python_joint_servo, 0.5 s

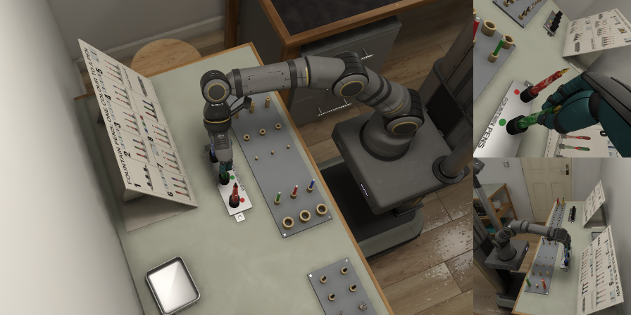R joints 21 39 11 53 30 86 -89, 561 -25 966, 0 0 -100, 26 96 0, 4, tips 14 31 105, 17 49 105, 3 46 105. Torso joints 431. Base. Camera 776 476 2148, -19 -39 -90, -92 38 3
arm.servo_j([0.367, 0.687, 0.201, 0.933, 0.515, 1.501, -1.546])
arm.gripper.move(0.004)
arm.move_thumb(0.014, 0.031, 0.105)
arm.move_index(0.017, 0.049, 0.105)
arm.move_middle(0.003, 0.046, 0.105)
torso.move(0.431)
base.move(0.000, 0.000, 0.000)

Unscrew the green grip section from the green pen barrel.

arm.servo_j([0.364, 0.725, 0.207, 0.866, 0.509, 1.554, -1.558])
arm.gripper.move(0.000)
arm.move_thumb(0.012, 0.044, 0.100)
arm.move_index(0.017, 0.040, 0.102)
arm.move_middle(0.004, 0.044, 0.104)
